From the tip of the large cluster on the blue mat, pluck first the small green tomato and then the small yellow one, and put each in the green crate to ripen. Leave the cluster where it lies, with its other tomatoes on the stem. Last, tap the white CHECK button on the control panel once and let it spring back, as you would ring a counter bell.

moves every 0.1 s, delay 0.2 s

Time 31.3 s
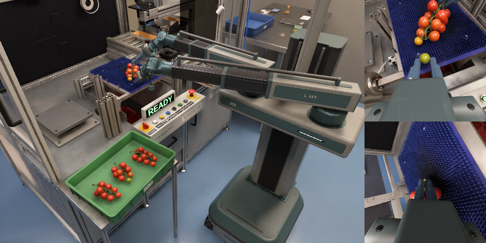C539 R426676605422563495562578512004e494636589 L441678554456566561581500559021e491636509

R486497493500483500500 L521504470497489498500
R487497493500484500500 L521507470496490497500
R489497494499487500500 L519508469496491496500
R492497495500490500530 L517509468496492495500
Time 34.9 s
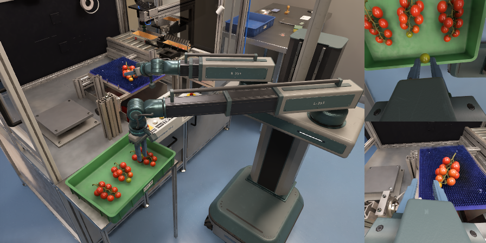C539 R431665550433545559570512570034e498636514 L460699431500600500557500582021e485636435

R541518463493513491500 L501498500
R540517462493513491500
R540516461493513492500
R540515462494512492500
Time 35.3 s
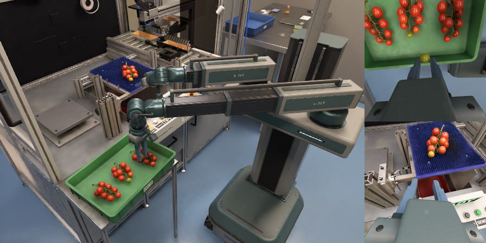C539 R446672535449557565582508557034e504636498 L460699432500600500557500582021e485636435

R535513465494511492500
R528510471495509494500
R517506483497505496500
hold
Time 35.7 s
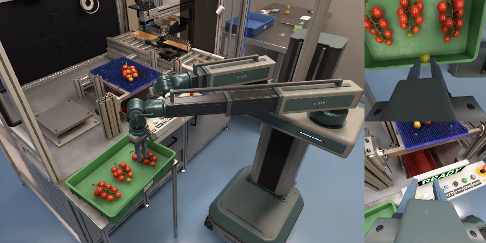C539 R462678519467567567591502542034e508636485 L460699431500600500557500582021e485636435

hold
R501499500
hold
hold
